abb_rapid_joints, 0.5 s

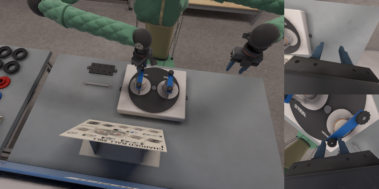R joints 99 26 -95 115 -84 86 -161, 628 51 182, 0 0 -100, 93 -36 0, 39. L joints 101 84 -86 124 99 -101 -140, 564 495 262, 0 0 -100, 1 100 0, 50. Torso joints 603. Base. Camera 1129 196 903, -43 -12 -89, -28 96 0
T_ROB_R: MoveAbsJ [98.7,26.5,-94.7,115.0,-83.6,85.8,-160.5], vmax, fine, tool0;
T_ROB_R: g_MoveTo 38.8;
T_ROB_L: MoveAbsJ [100.6,84.5,-86.1,123.6,98.5,-101.1,-140.5], vmax, fine, tool0;
T_ROB_L: g_MoveTo 49.7;
Set_torso [602.7];
Set_base [0.0,0.0,0.0];

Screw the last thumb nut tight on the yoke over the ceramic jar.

T_ROB_R: MoveAbsJ [98.9,26.4,-94.8,114.9,-83.4,85.6,-151.0], vmax, fine, tool0;
T_ROB_R: g_MoveTo 0.0;
